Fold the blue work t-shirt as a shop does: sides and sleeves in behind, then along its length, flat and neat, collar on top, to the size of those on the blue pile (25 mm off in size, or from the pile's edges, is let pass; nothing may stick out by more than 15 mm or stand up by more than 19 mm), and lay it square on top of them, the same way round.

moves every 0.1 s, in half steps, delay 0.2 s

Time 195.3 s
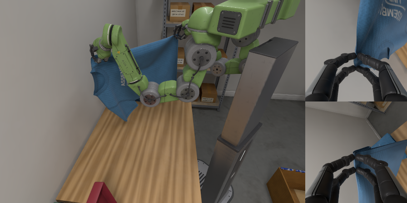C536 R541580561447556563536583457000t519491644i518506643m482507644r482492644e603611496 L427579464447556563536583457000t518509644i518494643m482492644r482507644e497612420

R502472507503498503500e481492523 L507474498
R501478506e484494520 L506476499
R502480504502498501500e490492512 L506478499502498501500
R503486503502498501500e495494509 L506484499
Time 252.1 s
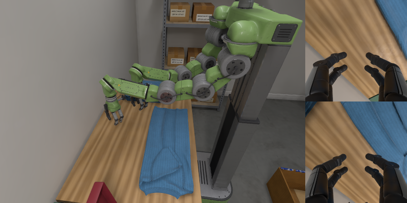C536 R476673477500600500569500428046t519469647i518531646m482530647r482470647e548627501 L441673444500600500569500428045t519531647i518469647m482469647r482530647e518616431

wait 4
R503498503 L504498501
hold
L504496501
R504498501
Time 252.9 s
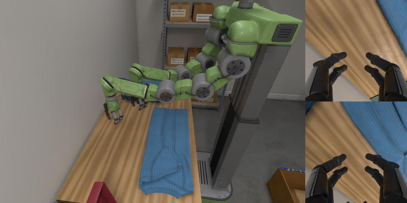C536 R476672477500600500569500428046t519469647i518531646m482530647r482470647e547627501 L441673444500600501569501428045t519531647i518469647m482469647r482530647e518615431

L504498501
hold
B497502495
B493506485
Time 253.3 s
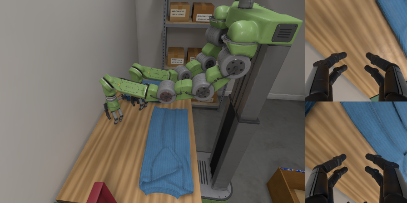C536 R476672477500600500569500428046t519469647i518531646m482530647r482470647e548627501 L441672444500600501569501428045t519531647i518469647m482469647r482530647e518615431

B488511474
B483515465
B479518456
B475522447
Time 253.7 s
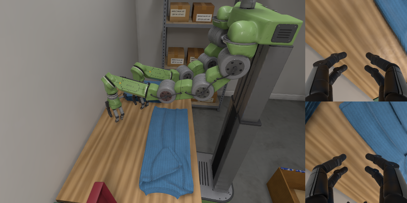C536 R479673481500600500565500424046t519469647i518531646m482530647r482470647e552627501 L443673451500600500565500424045t519531647i518469647m482469647r482530647e519615432

B472526439
B469529433
B468531428
B466532425
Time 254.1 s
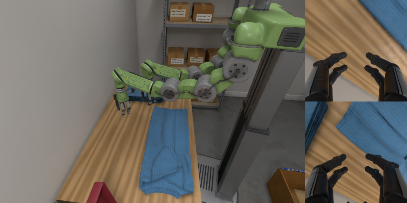C536 R494672491500600500551500414046t519469647i518531646m482530647r482470647e567627498 L453672467500600500551501414045t519531647i518469647m482469647r482530647e524615436

B465533423
B464534421
B465533422
B466532424
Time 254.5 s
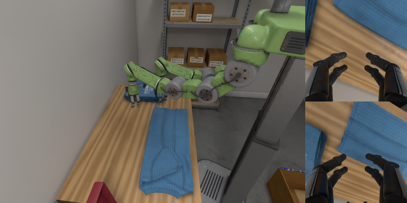C536 R515672501500600500529500404046t519469647i518531646m482530647r482470647e587627491 L469672487500600500530500405045t519531647i518469647m482469647r482530647e531615440

B467531428
B469529433
B472526439
B476522446
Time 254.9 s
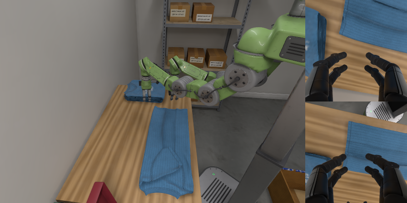C536 R540672505500600500504500400046t519469647i518531646m482530647r482470647e609627476 L492672503500600501505500400045t519531647i518469647m482469647r482530647e541615443

B479519455
B483515464
B488511473
B493506484
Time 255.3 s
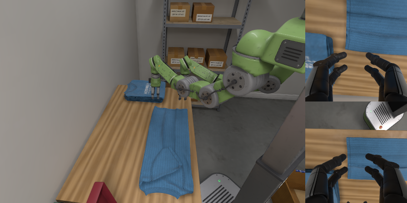C536 R553672504500600500491500400046t519469647i518531646m482530647r482470647e617627468 L505672509500600501492501400045t519531647i518469647m482469647r482530647e546615443

hold
hold
B500500500
R504502498 L504502498
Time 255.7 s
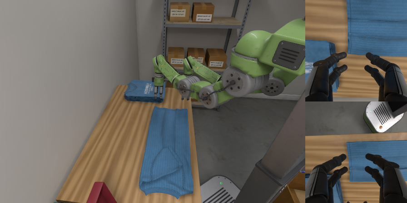C536 R557672504500600500487500401046t519469647i518531646m482530647r482470647e620627464 L510672511500600501488501401045t519531647i518469647m482469647r482530647e548615443

R504512495e499516502 L504512495e499514502
R502528494e497532503 L502528494e497530503
R501544498e497540503 L501542496e497540503
R500552500e497544503 L500552500e497540503
